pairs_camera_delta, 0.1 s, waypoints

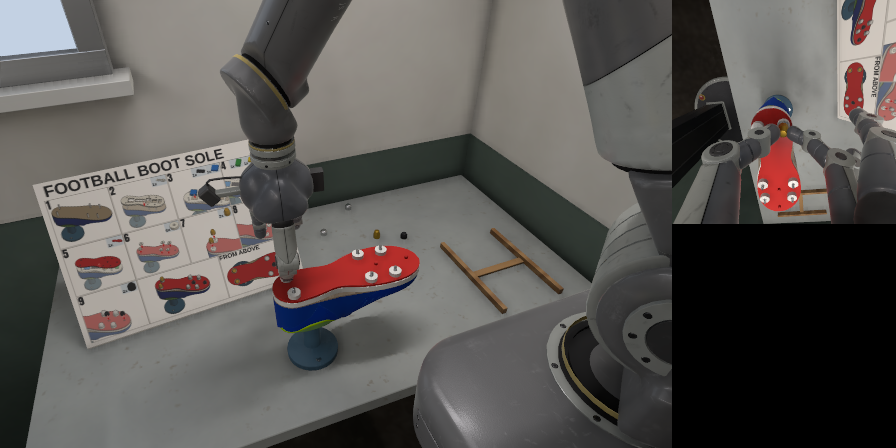R -78 57 699, 2 81 59, -22 -57 79, 7, tips 0 -17 176, 30 94 176, 0 14 178, -30 102 174. Base. Camera 656, -2 -81 -59

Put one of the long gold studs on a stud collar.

position x=-1 y=+1 z=+1 rotation rx=+0.9 ry=+39.4 rz=+28.8 grip=-7 thumb thumb_x=+0 thumb_y=+10 thumb_z=-4 index index_x=+0 index_y=+0 index_z=+0 middle middle_x=+0 middle_y=-12 middle_z=-4 ring ring_x=+0 ring_y=+6 ring_z=-5 | base forward=+1 left=+0 turn_left=+0.0
